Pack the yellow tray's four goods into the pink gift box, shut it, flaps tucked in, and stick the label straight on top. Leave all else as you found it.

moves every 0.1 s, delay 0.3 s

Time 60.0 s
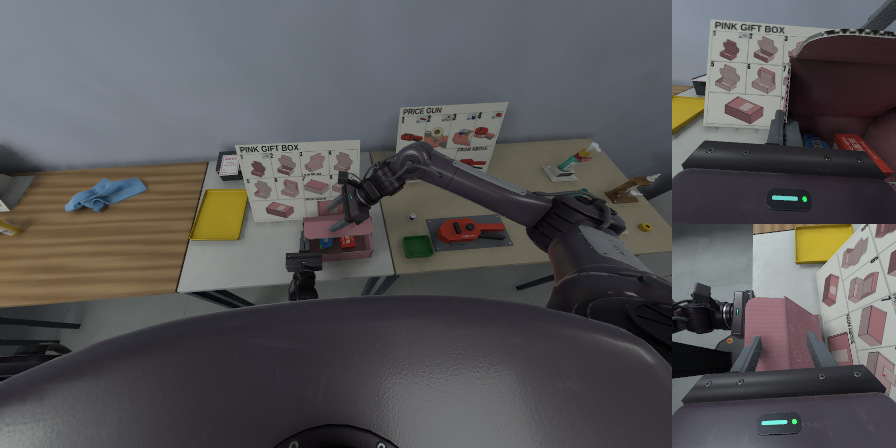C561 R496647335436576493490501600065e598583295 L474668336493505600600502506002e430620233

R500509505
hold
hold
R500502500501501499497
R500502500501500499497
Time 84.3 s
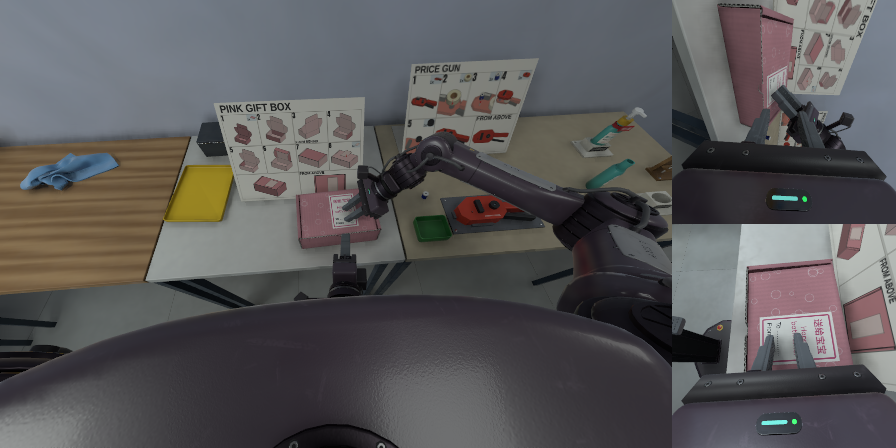C561 R507641337436577492486499599027e605576293 L506626308504534594496406534040e436620222

R516468501500500499500
R521465501
R521464501
R519465502
R517468503
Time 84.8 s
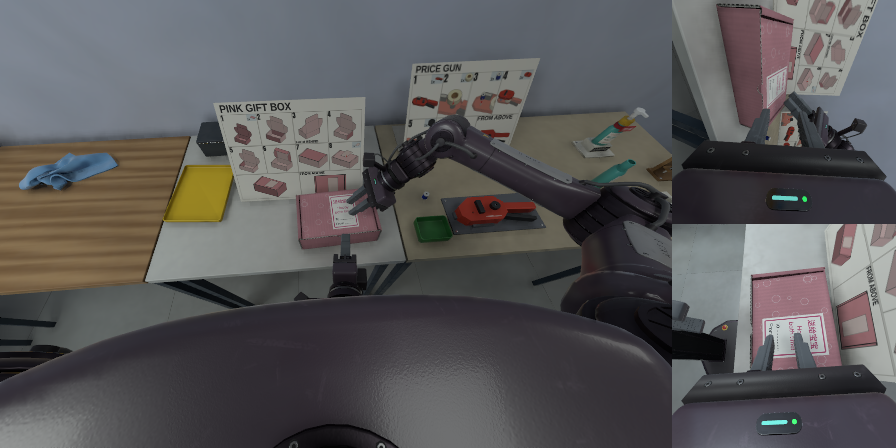C561 R512629337437577490486501599032e609570291 L507626307504534594496406534040e436620221

R514474502
R511481501e505487499
R505490499e503490500
R501497499
hold
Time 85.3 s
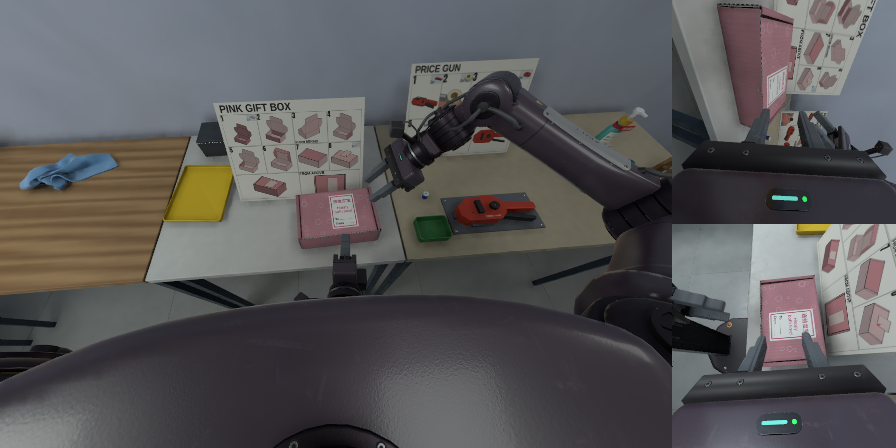C561 R522612339437577490486501599050e614562289 L506626307504534594496406534040e436620221

hold
hold
hold
R498499499
R497499499
